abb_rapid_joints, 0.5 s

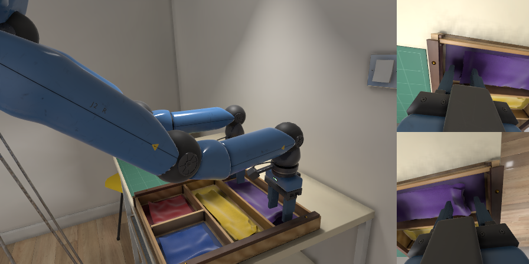R joints -10 41 48 4 -89 12, 657 -101 832, 0 8 -100, -4 -100 -8, 52. L joints -8 42 48 2 -89 5, 661 130 832, 0 -4 -100, -5 -100 4, 40. Torso joints 678. Base. Camera 206 -612 1286, 37 88 -31, 91 -41 -7
T_ROB_R: MoveAbsJ [-9.6,41.4,48.1,4.5,-88.7,11.5], vmax, fine, tool0;
T_ROB_R: g_MoveTo 51.9;
T_ROB_L: MoveAbsJ [-7.6,41.7,47.6,2.1,-89.1,4.9], vmax, fine, tool0;
T_ROB_L: g_MoveTo 39.9;
Set_torso [678.0];
Set_base [0.0,0.0,0.0];

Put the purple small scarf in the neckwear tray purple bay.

T_ROB_R: MoveAbsJ [-9.5,41.0,53.5,4.5,-93.7,11.8], vmax, fine, tool0;
T_ROB_L: MoveAbsJ [-7.5,41.1,53.5,2.1,-94.4,5.0], vmax, fine, tool0;
Set_base [0.0,-0.1,0.0];
